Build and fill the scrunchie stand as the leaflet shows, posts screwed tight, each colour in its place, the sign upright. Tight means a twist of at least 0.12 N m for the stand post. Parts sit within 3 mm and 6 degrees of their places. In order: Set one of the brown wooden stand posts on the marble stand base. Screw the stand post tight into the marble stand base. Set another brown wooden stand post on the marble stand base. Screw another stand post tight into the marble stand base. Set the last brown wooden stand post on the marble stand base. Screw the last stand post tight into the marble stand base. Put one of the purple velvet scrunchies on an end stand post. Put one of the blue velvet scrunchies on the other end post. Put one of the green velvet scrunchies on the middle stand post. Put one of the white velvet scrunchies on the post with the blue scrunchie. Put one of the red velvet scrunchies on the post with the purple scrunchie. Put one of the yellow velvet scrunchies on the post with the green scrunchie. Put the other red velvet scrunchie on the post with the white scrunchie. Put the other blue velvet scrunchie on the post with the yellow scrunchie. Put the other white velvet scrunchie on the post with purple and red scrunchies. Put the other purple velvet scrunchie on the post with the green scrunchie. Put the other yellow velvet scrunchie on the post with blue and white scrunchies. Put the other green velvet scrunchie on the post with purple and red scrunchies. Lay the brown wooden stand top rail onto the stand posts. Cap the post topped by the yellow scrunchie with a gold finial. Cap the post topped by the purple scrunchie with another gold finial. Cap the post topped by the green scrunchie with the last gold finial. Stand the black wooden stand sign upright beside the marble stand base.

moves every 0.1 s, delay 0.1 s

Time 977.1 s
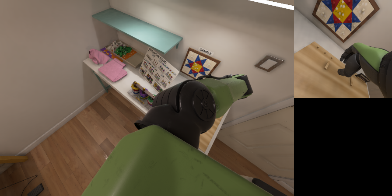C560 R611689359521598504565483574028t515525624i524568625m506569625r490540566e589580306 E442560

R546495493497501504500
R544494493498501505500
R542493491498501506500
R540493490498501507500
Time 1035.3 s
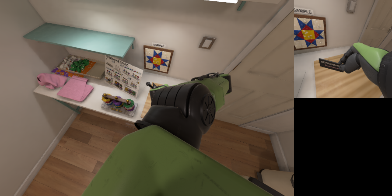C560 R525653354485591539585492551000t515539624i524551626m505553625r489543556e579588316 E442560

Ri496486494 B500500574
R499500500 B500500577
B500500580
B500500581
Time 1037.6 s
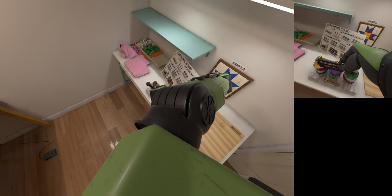C560 R525653354485591539585492551000t515539624i525551626m505553625r489543556e579587316 E442560

hold
R500500500500501500500
R500501500500502500500
R501502500500503500500
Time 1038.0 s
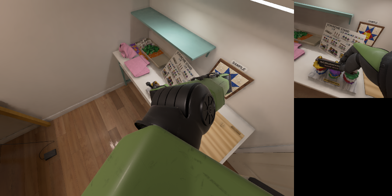C560 R525653354485591539586492551000t515539624i524551625m507553625r489543556e578588315 E442560

R501502500500504500500
R500503500500505500500
R500503500500506500500
R500502499500505500500
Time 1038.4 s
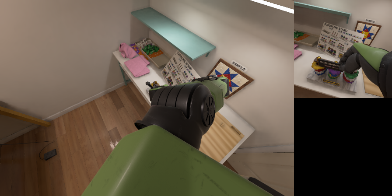C560 R526655354488591540589492545000t515539624i524551625m507553625r489543556e577593313 E442560

R501501499500503500500
R501501500
R501501500500501500500
R500500500t504521491i496487494
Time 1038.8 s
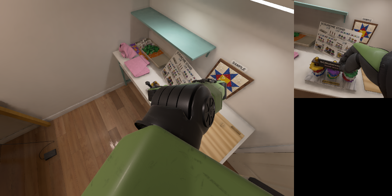C560 R526655354489591541591492541000t515539624i524551625m507553625r489543556e577594312 E442560

hold
hold
hold
hold
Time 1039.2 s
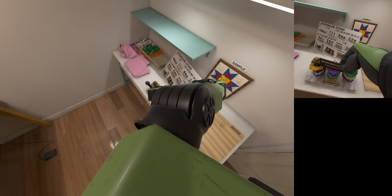C560 R526655354490591541591492541000t515539624i520552626m507553625r489543556e577594312 E442560

R500499500
Ri501487494
hold
hold
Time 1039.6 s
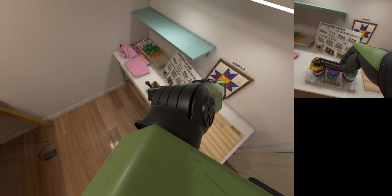C560 R526655354490591541591492541000t516539624i524552625m507553625r489543556e577594312 E442560

R500500500
R500504500e500504500
R500511500e500510500
R500517500e500517500
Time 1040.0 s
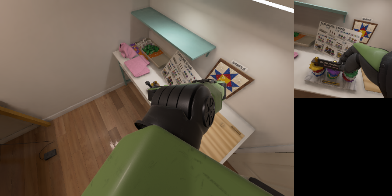C560 R526656354490591541591492541000t516539624i525551625m508553626r489543556e577594312 E442560

R499523500e500521499
R499526500e500524498
R499525499501500500500e500524499
R499524499e500523499
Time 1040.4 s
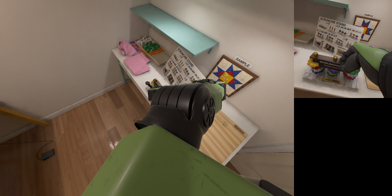C560 R526656354489591540591493541000t516539624i525551625m508553626r489543556e577595312 E442560

R499523499e500522500
R500523499e500523500
R500524499e500523499
R499524499e500523499
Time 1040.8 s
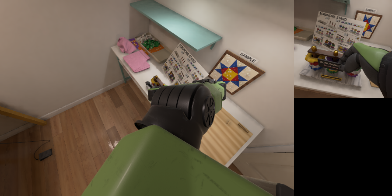C560 R526656354489591540591493541000t516539624i525551625m508553626r489543556e577594312 E442560

R499523499e500523500
R499523499i495488495m498491495e500523500
R499523500e500523500
R499521500e500522501
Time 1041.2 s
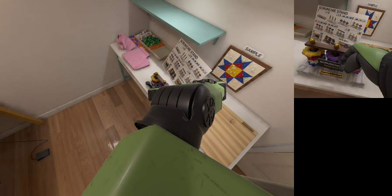C560 R526656354489591540591493541000t516539624i524552626m507553625r489543556e577595312 E442560

R500516499e500519502
R500509499
hold
hold
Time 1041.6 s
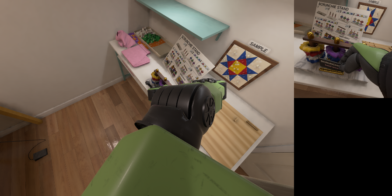C560 R526655354489591541591492541000t516539624i523552626m506553625r489543556e577594312 E442560

hold
hold
R500499500500499500500
R500498500
R500496499501498500500
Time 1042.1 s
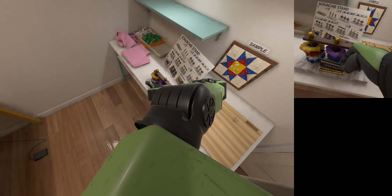C560 R526655354489591541591492542000t516539624i523552626m506553625r489543556e577593312 E442560

R500494499501497500500
R501493499501497500500
R501494499501497500500
R500495499501497500500
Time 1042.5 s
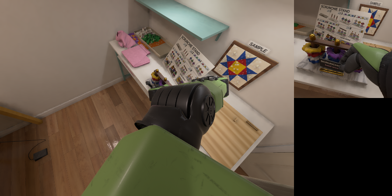C560 R526653354488590542589491545000t516539624i523552626m506553625r489543556e578589315 E442560

R500496500
hold
hold
hold
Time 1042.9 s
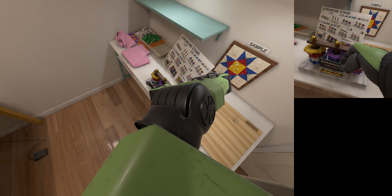C560 R526651354487590542588491547000t516539624i523552626m506553625r489543556e579587316 E442560

R500502500t502520492e500503501
R500508500e500509501
R500515500e500515501
R500517499e500518501
R500512499e500513501
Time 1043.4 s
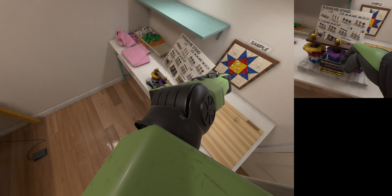C560 R526652354487590542588491547000t516539624i523552626m506553625r489543556e579589316 E442560

hold
hold
hold
hold
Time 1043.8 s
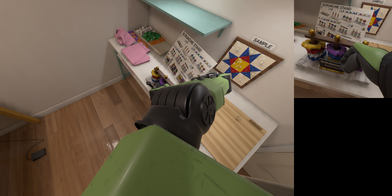C560 R526651354487590542588491547000t516539624i523552626m506553625r489543556e579587316 E442560

hold
R499500501
hold
R500500500
hold
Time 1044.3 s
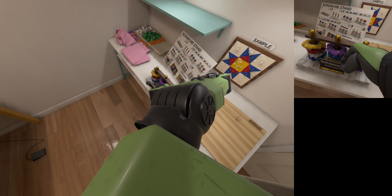C560 R526651354487590542588491547000t516539624i523552626m506553625r489543556e578588316 E442560

Ri498488495
hold
hold
hold
hold
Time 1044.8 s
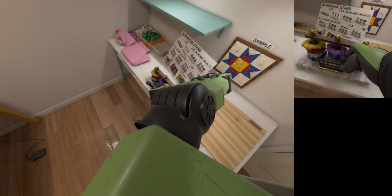C560 R526651354487590542588491547000t516539624i525551626m506553625r489543556e578588316 E442560

hold
hold
hold
hold
hold
hold
hold
hold
hold
hold
hold
hold
hold
hold
Rt503521491m499491495
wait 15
Rt504521491i495487495
hold
hold
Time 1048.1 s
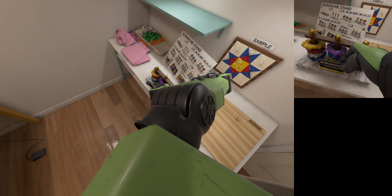C560 R526651354487590542588491547000t516539624i524552626m506553625r489543556e578588316 E442560

hold
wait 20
R500498500501500500500
R500495500502500500500
R500492499503500501500
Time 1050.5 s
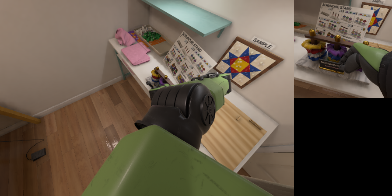C560 R526651354487589543588491547000t516539624i523552626m506553625r489543556e578587317 E442560

R500491499503500501500
R500492499503500501500
R500494500
R500497500
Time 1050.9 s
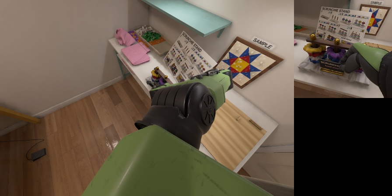C560 R526647354485587546588490546000t516539624i523552626m506553625r489543556e579583319 E442560

R500499500501501500500
hold
hold
hold
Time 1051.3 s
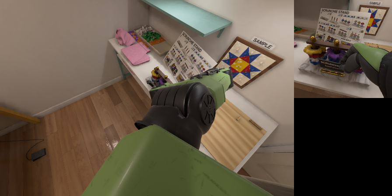C560 R526647354485587547589490545000t516539624i523552626m506553625r489543556e579584319 E442560

R499505500e500504501
R499511500e500510501
R500513499e500513501
R500509499
